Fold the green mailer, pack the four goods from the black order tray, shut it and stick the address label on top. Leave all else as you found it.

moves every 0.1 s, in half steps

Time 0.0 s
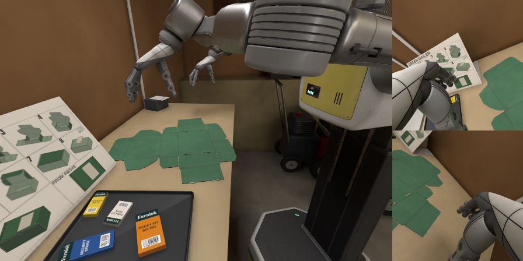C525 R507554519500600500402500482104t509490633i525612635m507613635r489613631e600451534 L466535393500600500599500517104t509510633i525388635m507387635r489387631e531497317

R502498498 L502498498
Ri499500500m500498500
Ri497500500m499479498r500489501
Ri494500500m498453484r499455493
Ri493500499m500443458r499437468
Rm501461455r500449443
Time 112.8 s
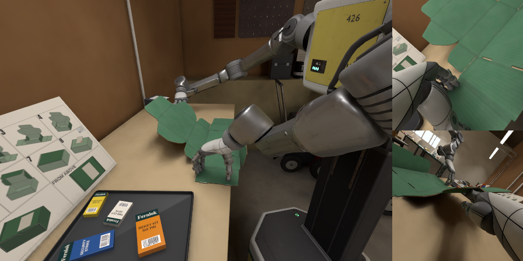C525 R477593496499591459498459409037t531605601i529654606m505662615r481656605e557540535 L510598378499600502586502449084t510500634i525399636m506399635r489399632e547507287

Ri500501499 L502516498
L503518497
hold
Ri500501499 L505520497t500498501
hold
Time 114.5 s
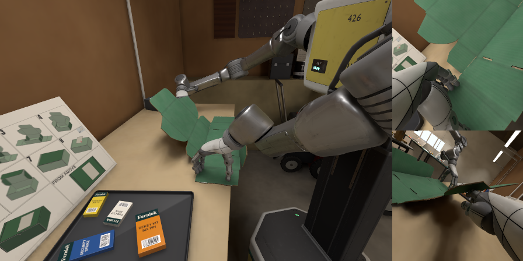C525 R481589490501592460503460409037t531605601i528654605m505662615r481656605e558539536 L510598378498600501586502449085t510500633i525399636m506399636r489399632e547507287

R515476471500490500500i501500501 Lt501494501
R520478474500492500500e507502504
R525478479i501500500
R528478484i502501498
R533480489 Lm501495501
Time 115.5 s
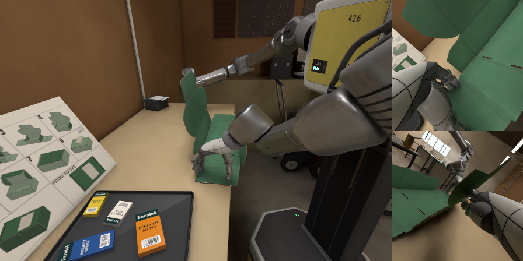C525 R496580483504592461508461408037t531605601i528654605m505662615r481656605e569535544 L510598378498600501586502449085t510500634i525399636m507399635r489399632e547507287

R539486492506498499500
R538486494508500500500 Lt501493501
R538486494510500502500i502502499
R538488494510498500500
R540492495512498501500i503501499 Lm500495501
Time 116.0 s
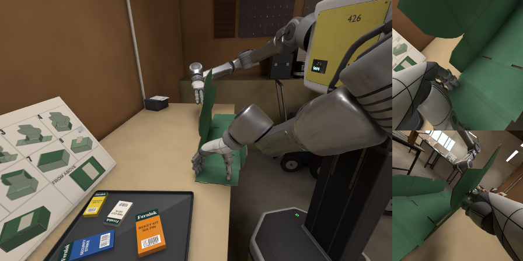C525 R506577482503595469509469405037t531605601i528655605m505662615r481656605e577528550 L510598378498600501586502449085t510500634i525399636m507399635r489399632e547507287

R540494495512498501500i503501499 Lt501493501
R538496494512498501500 Lt501492501
R536498494512500501500
R538498494512500501500i501499501
R538498494510498502500i501498502
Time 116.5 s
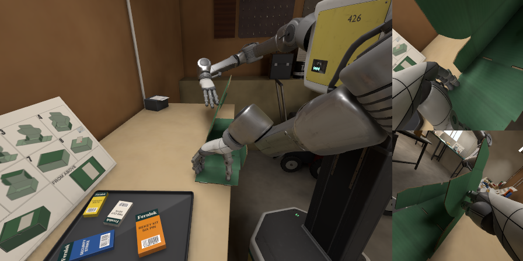C525 R515576482502598480509480402038t531605601i530656604m505662615r481656605e583518555 L510598378499600501586502449085t510500634i525399636m507399635r489399632e547507287

R536504494510498502500i501499501
R530504494508498500500i501501499
R521502497506498499500i502502497
R513500497i502502497
R505500497502500500500i502501499e502506500
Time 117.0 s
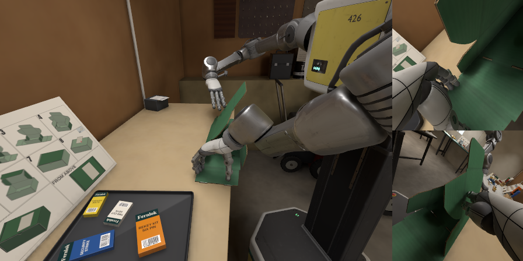C525 R523577481502599487509487401037t531605601i529655605m505662615r481656605e586513556 L510598378499600501586502449085t510499634i525399636m507399635r489399632e547507287

Ri501501499
Ri501501497
Ri501501497
Ri501501498 Lt501492500m500495501
Ri501500498
Ri501501497
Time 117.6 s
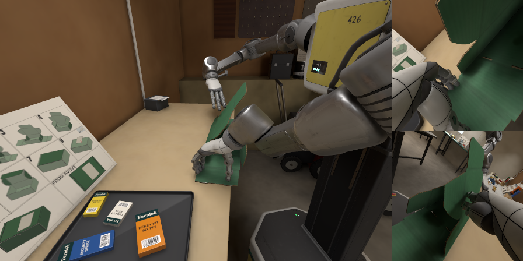C525 R523577481501599488509488401037t531605601i529655605m505662615r481656605e586514556 L510598378498600501586502448085t510499633i525399636m507398635r489399632e547507287

Ri501501497
Ri501503494 Lt501492501m499496501
Ri501504493
R500502500i501504492
Ri501504492
Ri501504492
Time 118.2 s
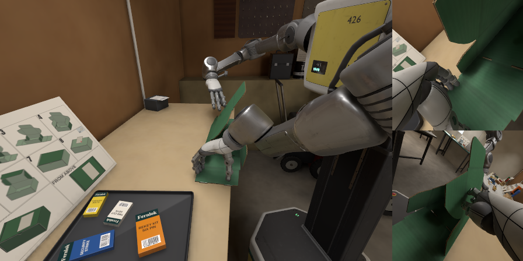C525 R523578481502599488509488401039t531605601i529658599m505662615r481656605e586514556 L510598378498600501586502448085t510500633i525399636m506399635r489399632e547507287

R500500498i501502495
Ri501500498 Lt501491502
Ri501499501
R498498498504500501500i501499502
R498500498508500502500i501498504
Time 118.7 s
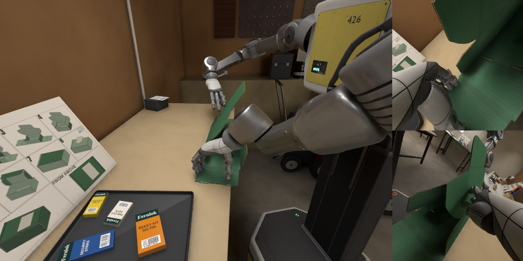C525 R523578481501599490509490401040t531605601i530660595m505662615r481656605e585514556 L510598378499600501586501448084t510499634i525399636m506399635r489399632e547507287

R498500498510502500500i500498504 Lm500496502
R497500497512504501500i500497505
R497500497516504502500i500497504
R497502495518502502500i500497504 Lt501492500m500496501
R497504495518502500500i500498504
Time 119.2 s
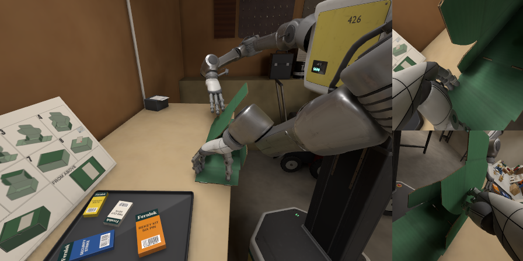C525 R522579481500600503506503400038t531605601i529657600m505662615r481656605e581510556 L510598378498600501586502448084t510499634i525399636m506399636r489399632e547507287

R495506493518502500500i501497504
R495506493518502502500i501498504
R496508491518504502500i501497504
R498508491518504500500i501497504
R498508491516504500500i501497504 Lt501491501
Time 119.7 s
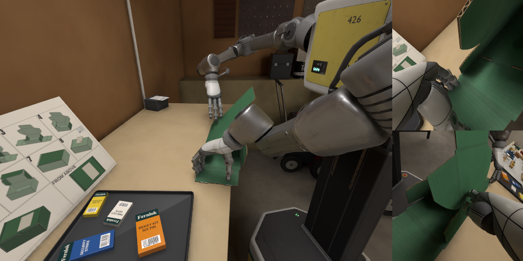C525 R521581480500598520502520402037t531605601i529655605m505662615r481656605e574509554 L510598378498600501586502448085t510499634i525399636m506399636r489399632e547507287

R498510491516506500500
R500512492516506502500i500498502
R504510491514504501500i500498502
R512510492510502500500i500499501
R512510494i501500500
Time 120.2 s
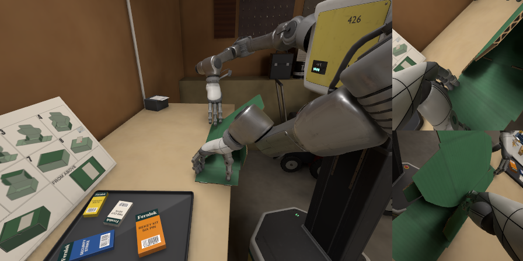C525 R522583479501595531498531405036t531605601i528654606m505662615r481656605e569510552 L510598378498600501586502448085t510499634i525399636m506399636r489399632e547507287

R511508498
R506506499i502500500 Lm500496501
Ri504500500 Lm500496500
Ri504500500
Ri505500500
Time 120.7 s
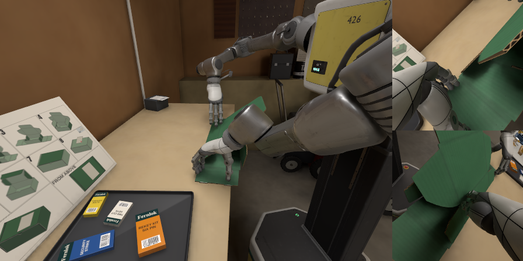C525 R522584479501595530497530405037t531605601i527654605m505662615r481656605e570510552 L510598378499600501586501448085t510499634i525399636m507398635r489399632e547507287

Ri505500499
L503520497m500497501
hold
Ri505499501
hold
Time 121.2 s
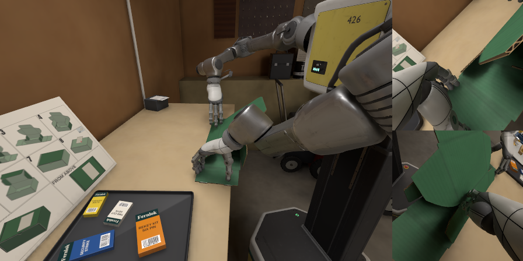C525 R522584479501595530497530405037t531605601i528654605m505662615r481656605e570510552 L510598378499600501586501448085t510499634i525399636m507398635r489399632e547507287

R503504497
R500510498 Lm500497502
R500512498 Lt501491501
R500514498
R502514498i503499502
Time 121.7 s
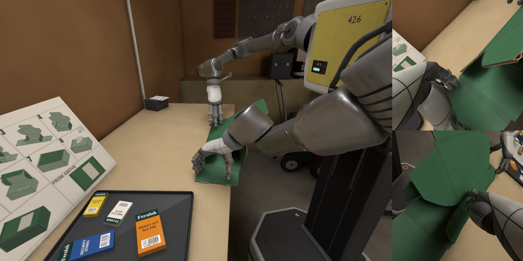C525 R522586479501596529497529404038t531605601i530656603m505662615r481656605e570512552 L510598378498600501586502448084t510499634i525399636m507398635r489399632e547507287

R504512499
R504510499 Lm499497501
Ri504499501
hold
Ri503499501
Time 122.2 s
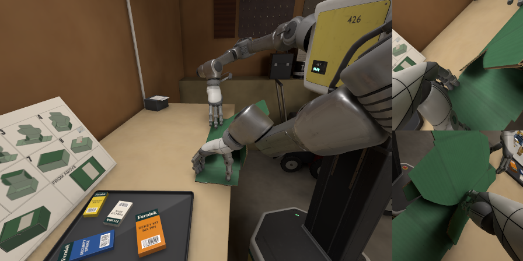C525 R522587479501596528497528404038t531605601i529657602m505662615r481656605e571512552 L510598378498600501586502448085t510499634i525399636m506399635r489399632e547507287

Ri503498502 Lt501490501
hold
Ri503497503
Ri503496505 Lm500498501
R502506498i503495505
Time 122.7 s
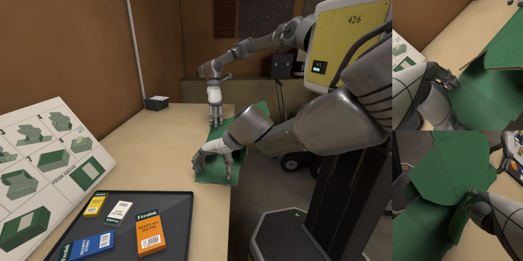C525 R522587479501596529497529404038t531605601i530657602m505662615r481656605e570512552 L510598378498600501586502448084t510499634i525399636m507398635r489399632e547507287

Ri502495505
hold
Ri502495506
hold
Ri501494506 Lm499498501
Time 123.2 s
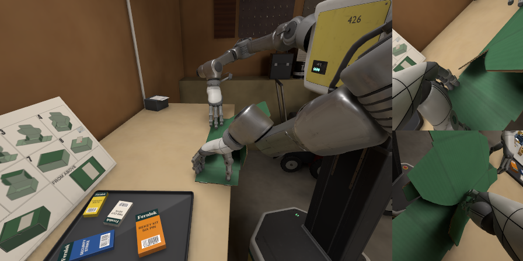C525 R522587479501596529498529404038t531605601i530656603m505662615r481656605e570513552 L510598378498600501586502448084t510499634i525399636m507398635r489399632e547507287

Ri501494507
hold
Ri501493507
Ri501493507
R500498500
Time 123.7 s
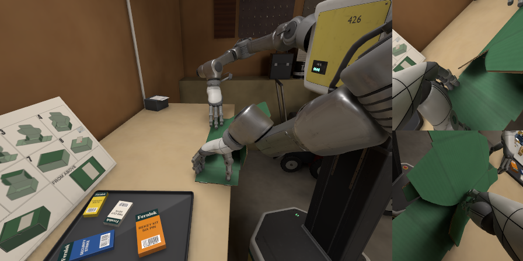C525 R522587478501596529498529404037t531605601i529656603m505662615r481656605e570513552 L511598378499600501586502448084t510499634i525399636m506398635r489399632e547507287

R496490499i501493508 Lm499499501
R487484501i501493508
R480480506502498500500
R473480512498496500500i501497503m500499500
R467486519496494499500i500498502m500503495
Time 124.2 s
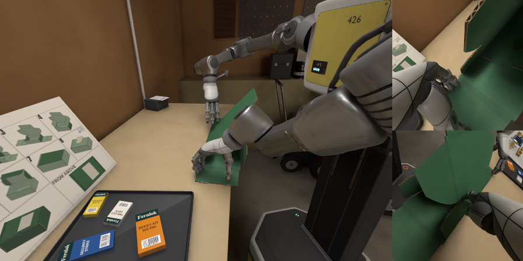C525 R518583480501596529499529404034t531605601i529649611m505661616r481656605e569511552 L510598378499600501586502448084t510499634i525399636m506398635r489399632e547507287

R466494525496496501500
R467500529494498501500i499500500
R471506530494498501500i500502498
R472510533494500501500
R476514534494500501500i501503497 Lm500499501
